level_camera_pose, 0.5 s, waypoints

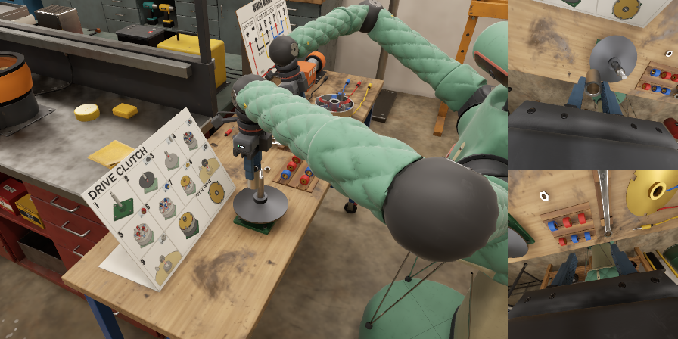R 138 622 1092, 28 95 -14, 44 0 90, 62. L -13 593 761, 0 100 -1, 44 1 90, 29. Base. Camera 807, -1 61 79, 100 2 0
R535656523528595486544500590062 L497648440500600499544501590029 B500500500

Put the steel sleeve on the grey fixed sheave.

L502645456500600500544500590000
